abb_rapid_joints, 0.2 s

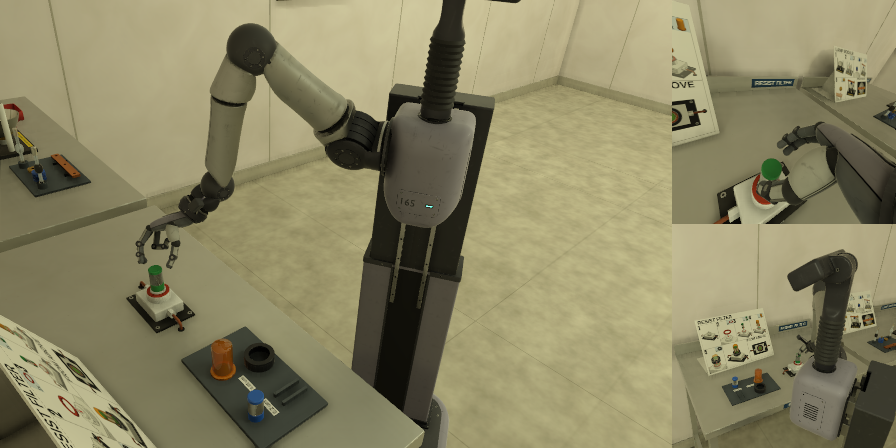R joints 153 34 -55 129 -20 42 61, 316 -501 121, 58 5 -82, 6 -100 -2, 46, tips 13 10 104, 20 69 105, 5 69 105, -8 34 55. Torso joints 833. Base. Camera 1086 56 776, -83 -20 -52, -27 96 7
MoveAbsJ [152.8,34.0,-54.9,128.9,-19.7,41.5,60.7], vmax, fine, tool0;
g_MoveTo 46.5;
Set_thumb [12.8,9.7,104.5];
Set_index [20.1,68.6,105.3];
Set_middle [5.5,68.9,105.1];
Set_ring [-8.3,33.8,55.0];
Set_torso [832.9];
Set_base [0.0,0.0,0.0];

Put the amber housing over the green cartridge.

MoveAbsJ [153.9,30.5,-54.3,131.9,-23.7,42.5,62.5], vmax, fine, tool0;
g_MoveTo 48.8;
Set_thumb [12.8,8.7,104.5];
Set_index [20.1,70.6,105.3];
Set_middle [5.5,70.9,105.1];
Set_ring [-8.3,34.2,54.4];
Set_torso [833.8];
Set_base [0.1,0.0,0.0];
